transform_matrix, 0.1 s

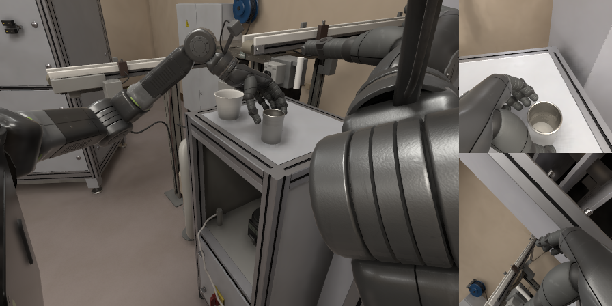R 459 -54 740, 46 89 7, 84 -46 28, 96, tips 15 -12 123, 21 106 124, 4 106 125, -13 107 122, -28 104 102. L 583 185 541, 0 -60 -80, -100 0 0, 69, tips 15 -5 124, 21 -89 125, 4 -89 125, -12 -89 122, -28 -90 109. Camera 157 -206 760, 53 68 -50, 79 -61 2
right matrix: -0.281 0.845 0.456 0.459 0.072 -0.455 0.888 -0.054 0.957 0.282 0.067 0.740; gripper: 0.096; thumb: 0.015 -0.012 0.123; index: 0.021 0.106 0.124; middle: 0.004 0.106 0.125; ring: -0.013 0.107 0.122; little: -0.028 0.104 0.102
left matrix: 0.003 -1.000 0.003 0.583 -0.798 -0.004 -0.602 0.185 0.602 -0.001 -0.798 0.541; gripper: 0.069; thumb: 0.015 -0.005 0.124; index: 0.021 -0.089 0.125; middle: 0.004 -0.089 0.125; ring: -0.012 -0.089 0.122; little: -0.028 -0.090 0.109

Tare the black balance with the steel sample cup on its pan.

right matrix: -0.282 0.844 0.455 0.459 0.071 -0.455 0.888 -0.054 0.957 0.283 0.069 0.740
left matrix: 0.004 -1.000 0.004 0.584 -0.798 -0.005 -0.603 0.176 0.603 -0.001 -0.798 0.530; gripper: 0.059; thumb: 0.015 -0.010 0.124; index: 0.021 -0.082 0.126; middle: 0.004 -0.084 0.125; ring: -0.012 -0.084 0.122; little: -0.028 -0.084 0.109
